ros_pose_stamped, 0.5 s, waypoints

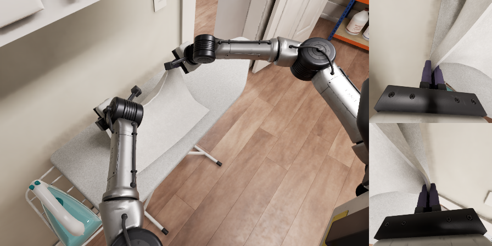R 779 -241 1056, 71 0 -70, 70 0 71, 3. L 778 100 1054, 71 0 -70, -70 0 -71, 3. Base. Camera 319 291 1640, 35 -46 -81, -78 -63 2
right_pose: {position: {x: 0.7787, y: -0.2412, z: 1.0556}, orientation: {x: 0.652, y: 0.652, z: 0.274, w: 0.273}}
right_gripper: {position: 0.0028}
left_pose: {position: {x: 0.7782, y: 0.1003, z: 1.0543}, orientation: {x: -0.652, y: 0.654, z: -0.273, w: 0.271}}
left_gripper: {position: 0.0031}
base: {forward: 0.0000, left: 0.0000, turn_left: 0.000}

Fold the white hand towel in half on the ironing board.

right_pose: {position: {x: 0.7684, y: -0.2424, z: 1.0492}, orientation: {x: 0.654, y: 0.651, z: 0.272, w: 0.272}}
right_gripper: {position: 0.0003}
left_pose: {position: {x: 0.7732, y: 0.1005, z: 1.0485}, orientation: {x: -0.651, y: 0.656, z: -0.272, w: 0.269}}
left_gripper: {position: 0.0000}
base: {forward: 0.0000, left: -0.0001, turn_left: 0.000}
